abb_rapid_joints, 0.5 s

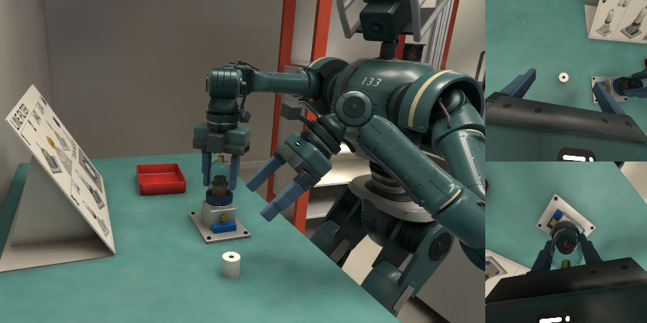R joints 93 -2 -87 65 -88 94 -163, 496 67 107, 0 0 -100, -76 65 0, 49. L joints 37 51 -19 126 -128 90 30, 495 259 150, 67 -15 -73, -22 -98 0, 110. Torso joints 351. Base. Camera 778 801 405, -39 -87 -30, -92 39 6
T_ROB_R: MoveAbsJ [93.2,-1.8,-87.2,64.5,-88.3,94.0,-162.7], vmax, fine, tool0;
T_ROB_R: g_MoveTo 48.8;
T_ROB_L: MoveAbsJ [37.1,51.4,-18.9,126.0,-128.2,89.5,29.7], vmax, fine, tool0;
T_ROB_L: g_MoveTo 110.0;
Set_torso [350.6];
Set_base [0.0,0.0,0.0];

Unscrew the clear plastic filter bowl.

T_ROB_R: MoveAbsJ [93.3,-1.8,-87.3,64.6,-88.1,93.9,-148.2], vmax, fine, tool0;
T_ROB_R: g_MoveTo 59.9;
Set_base [-0.1,-0.1,0.0];
